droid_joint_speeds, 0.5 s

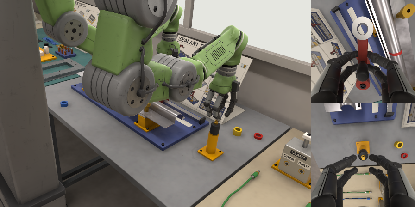R joints -11 -15 79 37 44 -126 54, 504 -119 175, -1 0 -100, 100 1 -1, 28, tips 18 -22 147, 18 22 147, -18 22 147, -18 -22 147. L joints 2 16 28 69 121 147 94, 566 214 185, 0 -1 -100, -91 42 0, 15, tips 19 14 146, 18 -17 147, -18 -16 146, -18 15 146. Torso joints 845. Base. Camera -244 -629 693, 58 65 -49, 76 -65 5

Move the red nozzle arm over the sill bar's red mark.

[0.00, 0.01, -0.01, -0.01, 0.00, 0.00, 0.00, 0.78, 0.000, 0.000, 0.000, 0.000, 0.000, 0.000, 0.000, 0.000, 0.000, 0.000, 0.000, 0.000, 0.08, -0.27, 0.29, 0.01, -0.03, 0.03, -0.96, 1.00, 0.000, -0.002, 0.000, 0.000, 0.004, -0.002, 0.000, 0.000, 0.000, 0.000, -0.002, 0.000, 0.000, 0.000, 0.000, 0.000]
